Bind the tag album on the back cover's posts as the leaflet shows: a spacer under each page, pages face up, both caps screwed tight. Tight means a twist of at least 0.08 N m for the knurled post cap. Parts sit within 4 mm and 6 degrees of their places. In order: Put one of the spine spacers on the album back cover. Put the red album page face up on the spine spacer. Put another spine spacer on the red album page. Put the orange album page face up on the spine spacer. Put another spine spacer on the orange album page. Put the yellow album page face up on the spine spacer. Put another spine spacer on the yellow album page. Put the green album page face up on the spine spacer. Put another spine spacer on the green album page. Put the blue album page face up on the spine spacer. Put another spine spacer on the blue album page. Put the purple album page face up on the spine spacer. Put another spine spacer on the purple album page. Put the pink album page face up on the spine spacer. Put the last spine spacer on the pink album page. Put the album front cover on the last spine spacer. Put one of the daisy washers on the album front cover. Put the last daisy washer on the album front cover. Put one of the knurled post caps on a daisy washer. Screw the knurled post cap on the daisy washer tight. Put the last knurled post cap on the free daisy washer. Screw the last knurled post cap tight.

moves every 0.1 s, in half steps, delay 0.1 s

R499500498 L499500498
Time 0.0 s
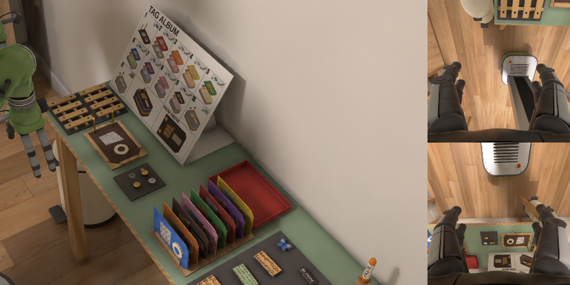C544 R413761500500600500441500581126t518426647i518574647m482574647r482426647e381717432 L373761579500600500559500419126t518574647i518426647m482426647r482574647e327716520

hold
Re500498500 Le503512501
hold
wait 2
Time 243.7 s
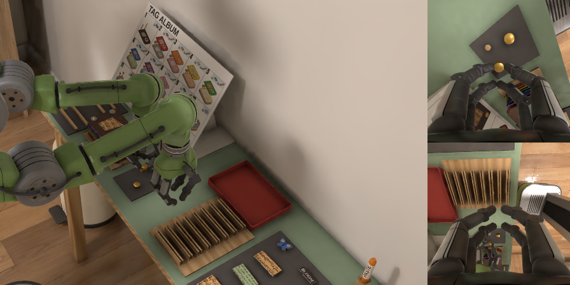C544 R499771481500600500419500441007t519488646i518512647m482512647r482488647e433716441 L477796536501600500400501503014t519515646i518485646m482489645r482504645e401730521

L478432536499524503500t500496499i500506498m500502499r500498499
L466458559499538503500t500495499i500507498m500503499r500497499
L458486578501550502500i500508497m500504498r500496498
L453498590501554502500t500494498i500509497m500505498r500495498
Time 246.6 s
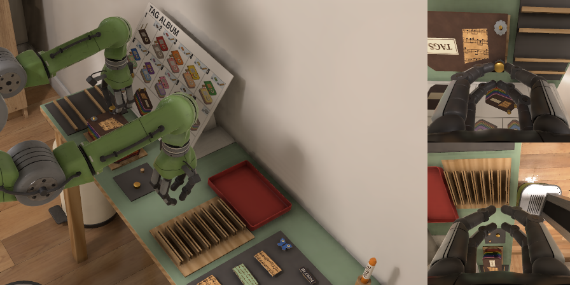C544 R499771481500600500419500441007t519488646i518512647m482512647r482488647e433716441 L454792580500600500441500581014t519515646i518485646m482489646r482503645e391733535

hold
Lt500494498i500507498m500504498r500497498
Li500508498r500496498
Lt500493497i500509497m500505497r500495497
Li500510497m500506498r500494498
Lt500494498i500507497m500504498r500496498
Lt500498500i500502500m500501500r500499500
Lt500501500i500499500m500499500r500501500
Lt500502500i500499500m500499500r500502500
Lt500502500i500498500m500498500r500502500
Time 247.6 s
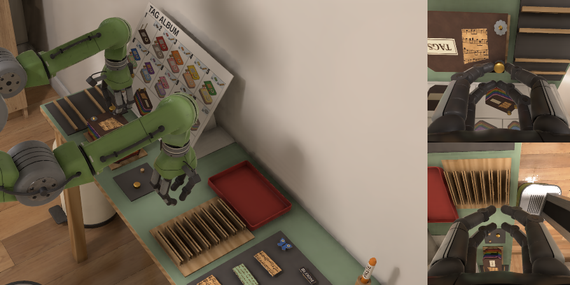C544 R499771481500600500419500441007t519488646i518512647m482512647r482488647e433716441 L454793580500600500441500581016t519516646i518484646m482489645r482504645e391733535

Lt500502500i500497500m500497500r500503500
L500498500t500504500i500495500m500494500r500507500
Lt500503500i500496500m500494501r500513501
Lt500501500i500498500m500495501r500513501
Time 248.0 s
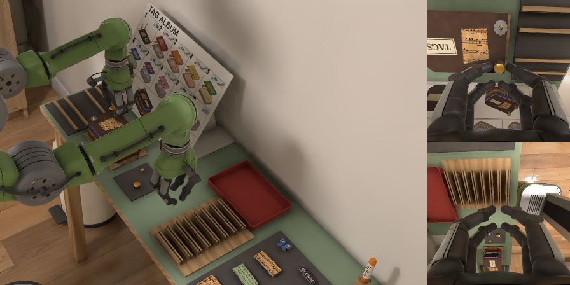C544 R499771481500600500419500441007t519488646i518512647m482512647r482488647e433716441 L454793580500600500441500581024t519520647i518480646m482483646r482513645e391733535

Lm500496501
Lr500505501
hold
L497498499499496498500
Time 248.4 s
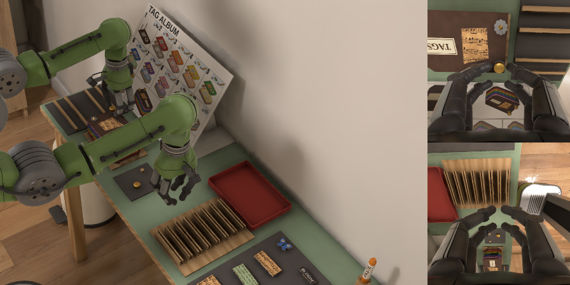C544 R499771481500600500419500441007t519488646i518512647m482512647r482488647e433716441 L454793580500600500441500581024t519520647i518480646m482481646r482519646e391733535

L494496502499476498500
L491494505500450500500
L487494506500420500500
L485498507500400500500
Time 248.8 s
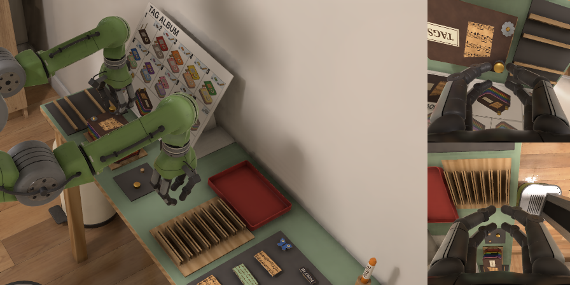C544 R499771481500600500419500441007t519488646i518512647m482512647r482488647e433716441 L452792582501600500411501545024t519520647i518480646m482480646r482520647e390732535

L482500504500392500500
L481498500500392500500
L480498498498390501500
L484498495498390501500
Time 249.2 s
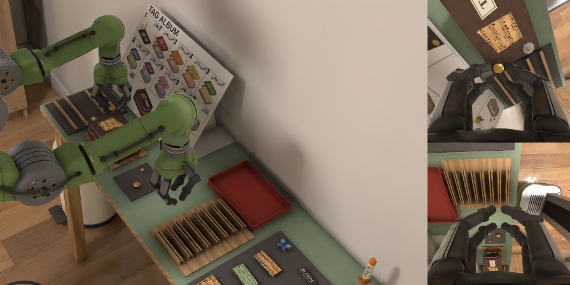C544 R499771481500600500419500441007t519488646i518512647m482512647r482488647e433716441 L448792582500600500407500464024t519520647i518480646m482480646r482520647e388730534

L484500490500390500500
L486498488500390500500
L489498485500392500500
L493498483500390500500e491498490
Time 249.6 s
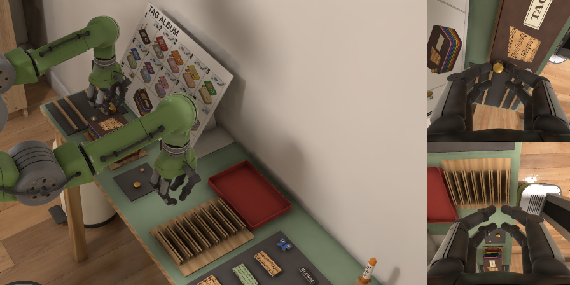C544 R499771481500600500419500441007t519488646i518512647m482512647r482488647e433716441 L446792579500600500464500407024t519520647i518480646m482480646r482520647e385729532

L496500480500390500500e493500492
L498500482500390500500
L503498484500390500500
L505500484498392501500
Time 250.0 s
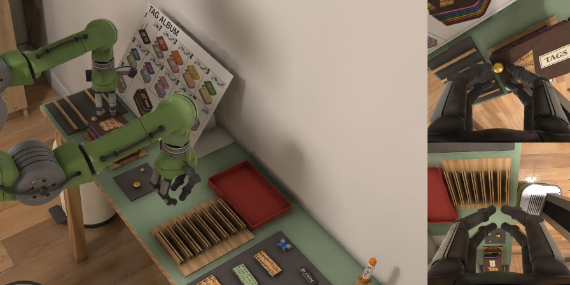C544 R499771481500600500419500441007t519488646i518512647m482512647r482488647e433716441 L447792575500600500545500411024t519520647i518480646m482480646r482520647e384727530

L508498485500392500500
L508498487500394500500
L510498491500410500500
L509498495500434500500t500497500i500502500m500502500r500497500
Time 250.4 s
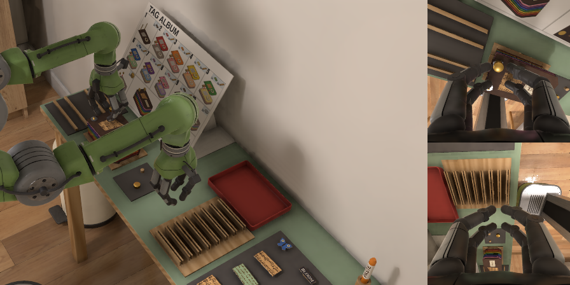C544 R499771481500600500419500441007t519488646i518512647m482512647r482488647e433716441 L449792573500600500593500463024t519520647i518480646m482480646r482520647e385724530

L505498496500464500500t500495500i500504500m500504500r500495500
Li500504500m500504500r500495500
Lt500495500i500504500m500504500r500495500
Lt500495500i500499500m500504500r500495500
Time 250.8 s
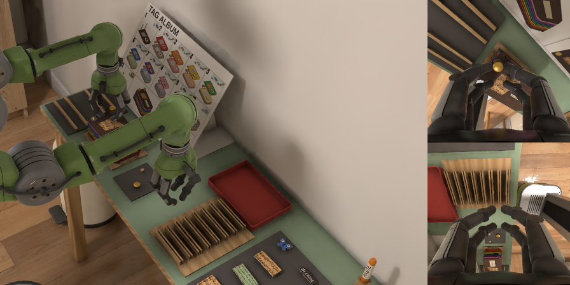C544 R499771481500600500419500441007t519488646i518512647m482512647r482488647e433716441 L449792573500600500596500473016t519514647i518483647m482485646r482514647e385723530

Lt499500500i500499500m500504500r500495500
L498500501t500501500m500504500r500495500
Lm500504500r500495500
Lm500504500r500495500
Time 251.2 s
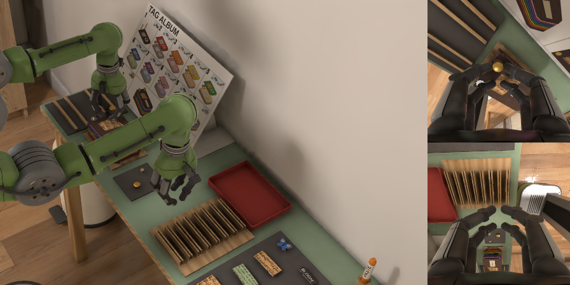C544 R499771481500600500419500441007t519488646i518512647m482512647r482488647e433716441 L449792573500600500596500472017t518515647i518482647m482489646r482509647e386724530

Lm500505500r500495500
Lm500505500
Lm500505500
Lt500495498i500506498m500505498r500494497
Lt500490496i500514495m500512494r500486493
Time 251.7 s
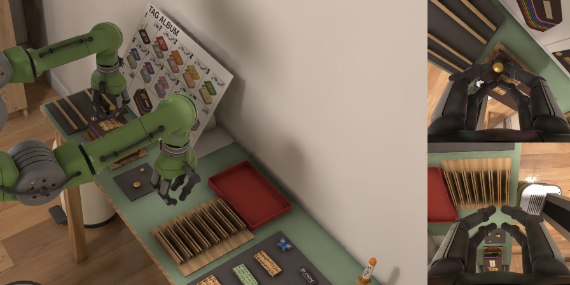C544 R499771481500600500419500441007t519488646i518512647m482512647r482488647e433716441 L449792573500600500596500472015t519514647i518483646m482493647r482506647e385724530

L497498499500504500500t500485494i500520492m500518490r500479489
L494498500502524499500i500519492m500519490r500479489
Re503498501 L490498503502550499500t500486494m500518490r500480489e493514498
L487498506500578500500
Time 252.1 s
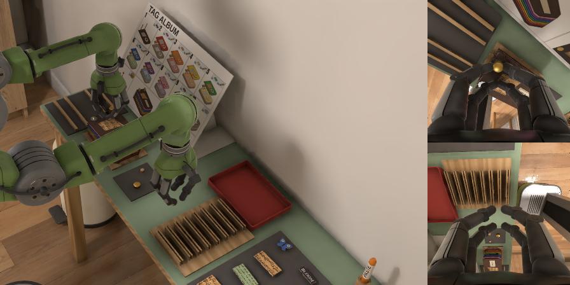C544 R499771481500600500419500441007t519488646i518512647m482512647r482488647e433716441 L448792573500600500589500454012t519513646i518484646m482494646r482504646e385725529

L486498509500600500500
L487498512500608500500
L490498516500610500500
L495498516500612500500
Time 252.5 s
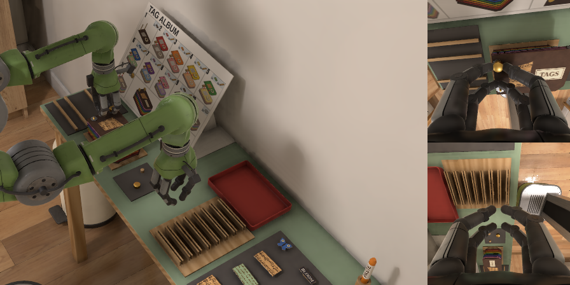C544 R499771481500600500419500441007t519488646i518512647m482512647r482488647e433716441 L446792576500600500530500405012t519513646i518484646m482494646r482504646e384727530

L497498516500610500500
L501498516502610499500
L505498515502610499500
L509498514500610500500
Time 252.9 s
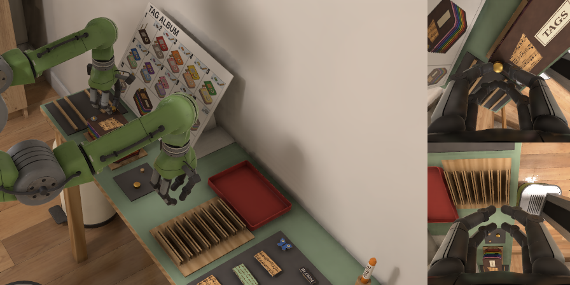C544 R499771482500600500419500441007t519488646i518512647m482512647r482488647e433716441 L446792580500600500449501414012t519513646i518484646m482494646r482504646e385729532

L512498511500610500500
L513498508500610500500
L514498506500610500500
L517498501502610499500
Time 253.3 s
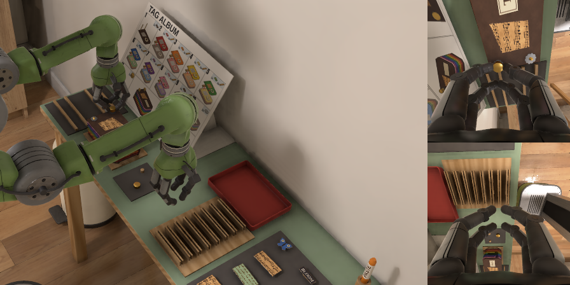C544 R499771482500600500419500441007t519488646i518512647m482512647r482488647e433716441 L449792582500600500402500481012t519512646i518484646m482494646r482504646e388730534

L518498496502610499500
L515498493500610500500
L514498491500610500500
L513498488500610500500
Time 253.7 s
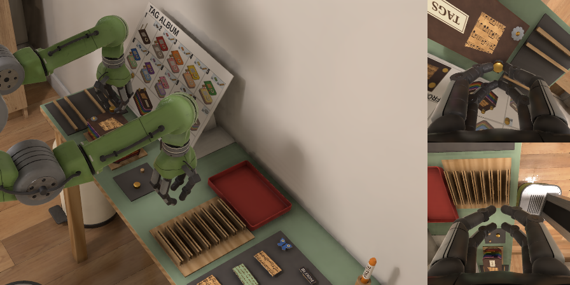C544 R499771482500600500419500441007t519488646i518512647m482512647r482488647e433716441 L453792581500600500427500568012t519512646i518484646m482494646r482504646e391731535

L512498484500610500500
L507498481500610500500
L502498480500610500500
L500498481500610500500
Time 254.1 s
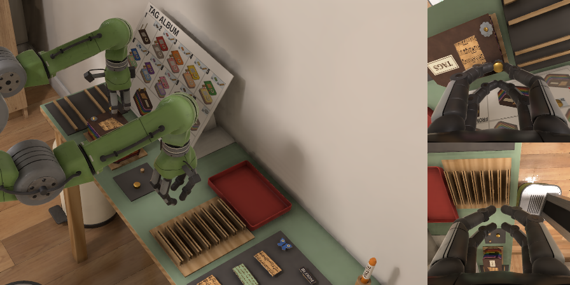C544 R499771482500600500419500441007t519488646i518512647m482512647r482488647e433716441 L455792578500600500492500600012t519513646i518484646m482494646r482504646e391732534

L498498480500610500500
L492498482500610500500
L489500485500610500500
L485500486500610500500
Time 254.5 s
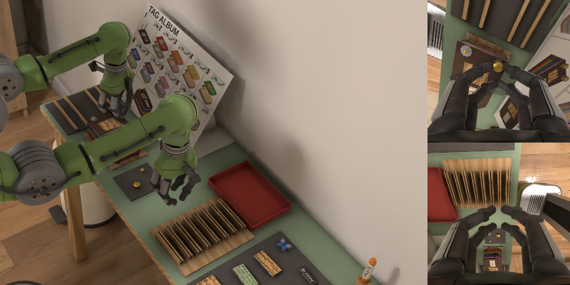C544 R499771481500600500419500441007t519488646i518512647m482512647r482488647e433716441 L454792574500600500576499565012t519512646i518484646m482494646r482504646e389735532

L484498488500606500500
L486498494500588500500
L489498497500566500500t500490496i500514495m500514493r500485493
L493498498500536500500t500497499i500505499m500505498r500495498
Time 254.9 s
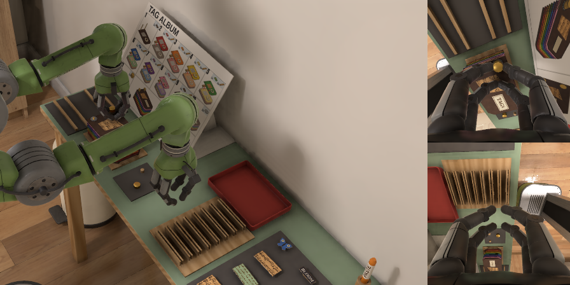C544 R499771481500600500419500441007t519488646i518512647m482512647r482488647e433716441 L451792573501600500599499511012t519513646i518484646m482494646r482504646e387737530

L496498499500512500500t500501500i500499500m500499500r500501500
L497500499t500501500m500499500r500501500
Lt500502500i500498500m500498500r500502500
Lt500502500i500498500m500498500r500502500
Lt500506500i500494500m500493500r500507500
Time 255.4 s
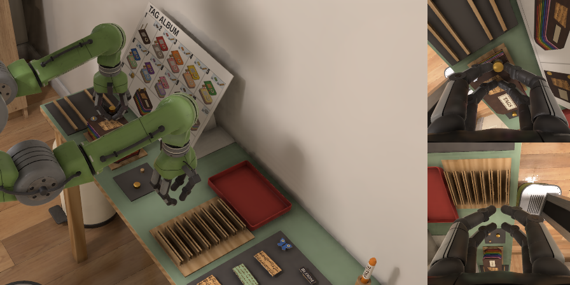C544 R499771481500600500419500441007t519488646i518512647m482512647r482488647e433716441 L451792573501600500600499509018t519516647i518482646m482491647r482507647e387737530

Lt500506500i500493500m500490500r500513500
Lt500503500i500496500m500491500
Li500499500m500494500
Li500503500m500497500
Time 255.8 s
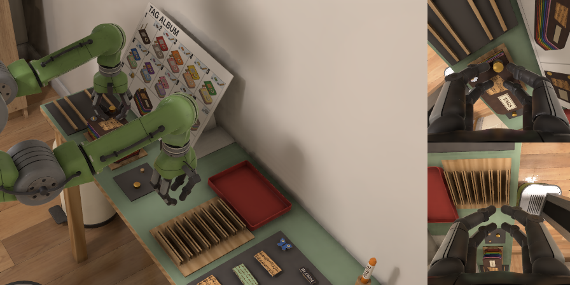C544 R499771481500600500419500441007t519488646i518512647m482512647r482488647e433716441 L451792573501600500600499509028t519520647i518476646m482481646r482519647e387737530

Li500504500
L500498500500496500500
L503496501500474500500
L505496503500448500500
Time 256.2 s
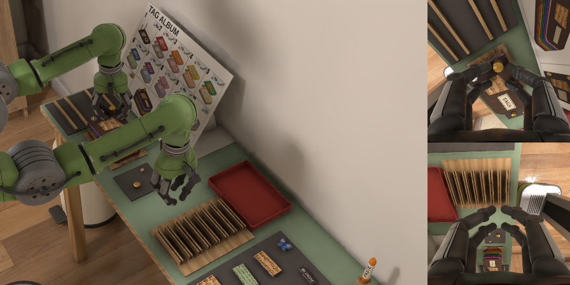C544 R499771481500600500419500441007t519488646i518512647m482512647r482488647e433716441 L451792573500600500598500517024t519520647i518480646m482480647r482520647e387736530

L508496504500420500500
L513496507500400500500
L511498509500392500500
L508498512500390500500
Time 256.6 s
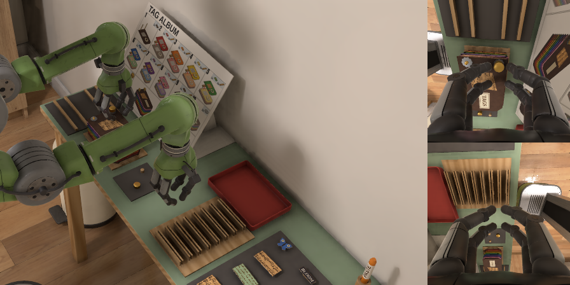C544 R499771481500600500419500441007t519488646i518512647m482512647r482488647e433716441 L454792575500600500555500583024t519520647i518480646m482480647r482520647e389734532

L505498515500390500500
L503498516499390498500
L499498515500390500500
L494498514500392500500
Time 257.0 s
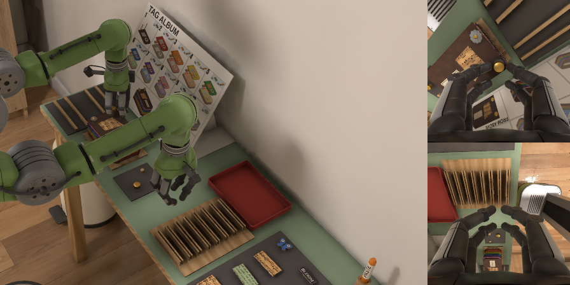C544 R499771481500600500419500441007t519488646i518512647m482512647r482488647e433716441 L455792579500600500475500597024t519520647i518480646m482480647r482520647e391731534

L492498515502392499500
L489498512500390500500
L487498511500390500500
L483500507500390500500
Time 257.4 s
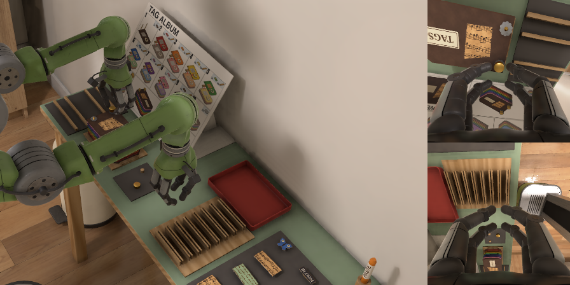C544 R499771481500600500419500441007t519488646i518512647m482512647r482488647e433716441 L452792582500600500411500546024t519520647i518480646m482480647r482520647e390728535

L482500504500390500500
L482498502500390500500
L482498497500390500500
L483500493499390498500
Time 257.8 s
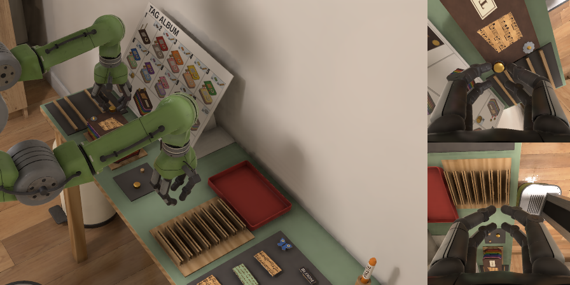C544 R499771481500600500419500441007t519488646i518512647m482512647r482488647e433716441 L449792582500600500403500475024t519520647i518480646m482480647r482520647e388727534

L484500490500390500500
L486498488500390500500
L489498485500390500500
L491498484500390500500
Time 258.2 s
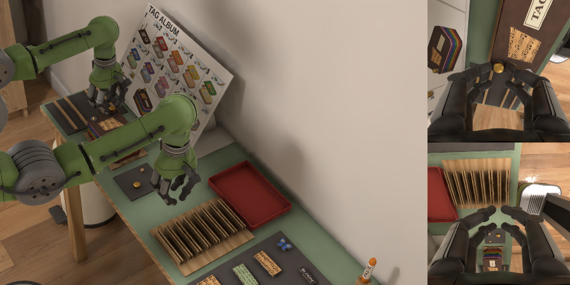C544 R499771481500600500419500441007t519488646i518512647m482512647r482488647e433716441 L446792579500600500464500407024t519520647i518480646m482480647r482520647e385724532

L495498483500390500500
L498500482500390500500
L503500482500390500500
L505498484499392498500
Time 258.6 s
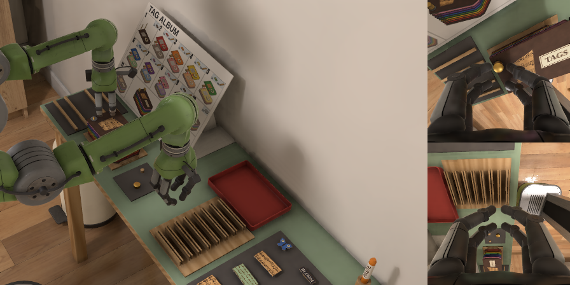C544 R499771481500600500419500441007t519488646i518512647m482512647r482488647e433716441 L447792575500600500545500411024t519520647i518480646m482480647r482520647e384722530

L508498487499390498500
L511500488500394500500
L510498491500412500500
L506498494500432500500t500497500i500502500m500503500r500496500
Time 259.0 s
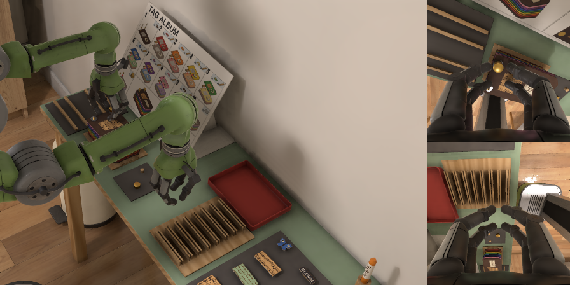C544 R499771481500600500419500441007t519488646i518512647m482512647r482488647e433716441 L449792573500600500591500458024t519520647i518480646m482480647r482520647e385718530

L503498497500464500500t500494500i500504500m500505500r500494500
L499498498500488500500i500504500
Lt500494500i500504500m500505500r500494500
Lt500497500i500505500m500505500r500494500
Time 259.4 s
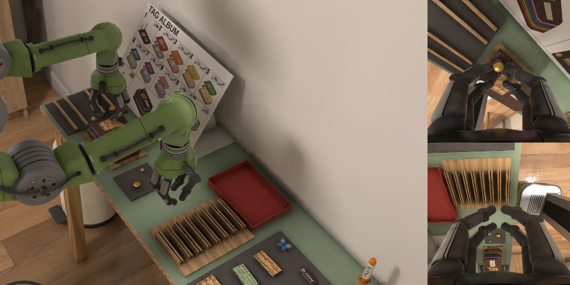C544 R499771481500600500419500441007t519488646i518512647m482512647r482488647e433716441 L449792573500600500596500474015t519515647i518483647m482486647r482513647e386717530

Lt500499499i500499500m500505500r500494499
Li500499500m500505500r500494500
Lm500505500r500494500
Lm500505500r500495500
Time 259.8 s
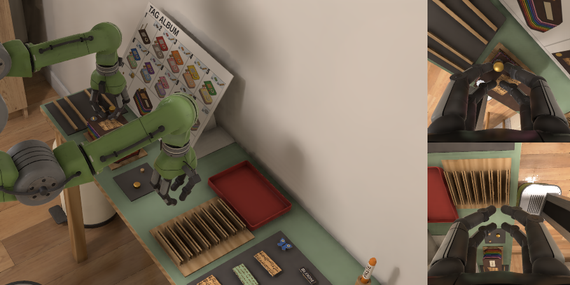C544 R499771481500600500419500441007t519488646i518512647m482512647r482488647e433716441 L449792573500600500596500473017t519515647i518482647m482491647r482507647e386718530

Lm500505500
Lt500495498i500508497m500506497r500493496
Lt500490496i500515494m500513493r500486492
Lt500486494i500521491m500519489r500480489
L498498501500504500500i500519492m500518490
L496498501500526500500t500486494
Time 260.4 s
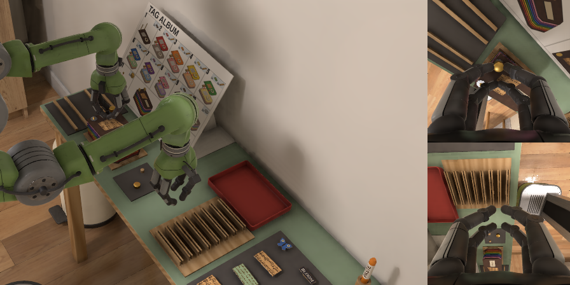C544 R499771481500600500419500441007t519488646i518512647m482512647r482488647e433716441 L449792573500600500596500473012t519514646i518485646m482494646r482504646e386718530

L492498502499554498500
L489498506499582498500
L487498511500600500500
L489498512500608500500
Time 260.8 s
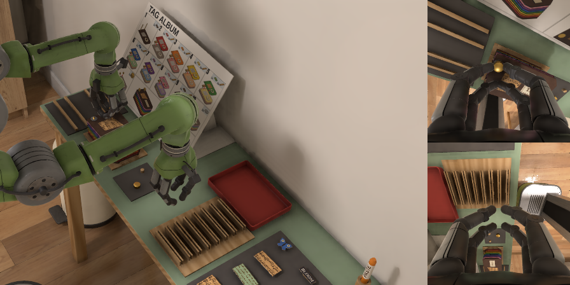C544 R499771481500600500419500441007t519488646i518512647m482512647r482488647e433716441 L447792574500600500573499431012t519513646i518485646m482494646r482504646e385719530

L492498515500610500500
L495498516502610499500
L499498517502610499500
L503498516500610500500
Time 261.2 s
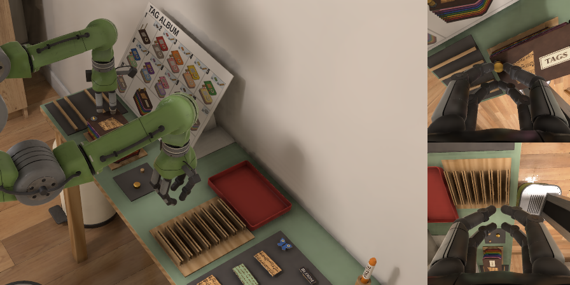C544 R499771481500600500419500441007t519488646i518512647m482512647r482488647e433716441 L446792578500600500488500401012t519513646i518485646m482494646r482504646e385722531

L505498515500610500500
L509498514499610498500
L512498511499610498500
L513498508502610499500
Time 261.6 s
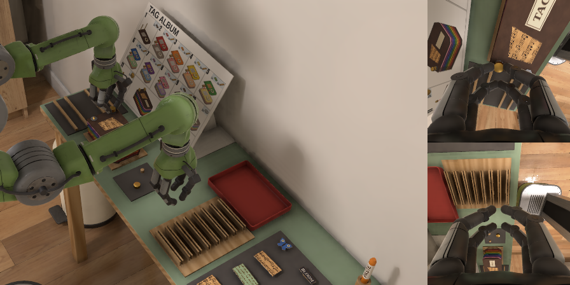C544 R499771481500600500419500441007t519488646i518512647m482512647r482488647e433716441 L448792581500600499418500443012t519513646i518485646m482494646r482504646e387723534

L516498505502610499500
L517498501500610500500
L516498497500610500500
L515498493499610498500
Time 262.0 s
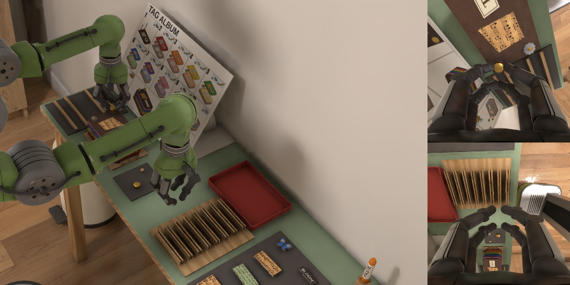C544 R499771482500600500419500441007t519488646i518512647m482512647r482488647e433716441 L451792582500600500403500523012t519514646i518485646m482494646r482504646e390725535

L516498491499610498500
L513498488502610499500
L510498484502610499500
L507498483500610500500
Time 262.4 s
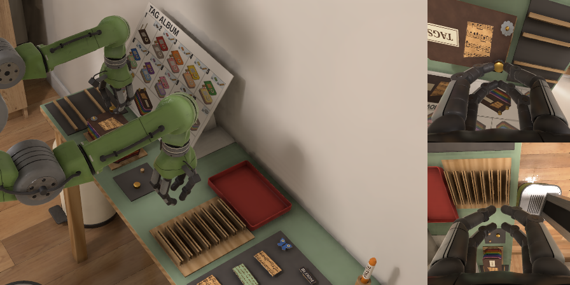C544 R499771482500600500419500441007t519488646i518512647m482512647r482488647e433716441 L454792580500600500444500583012t519513646i518485646m482494646r482504646e391727535

L505498482500610500500
L500498481500610500500
L496498480499610498500
L493498483499608498500
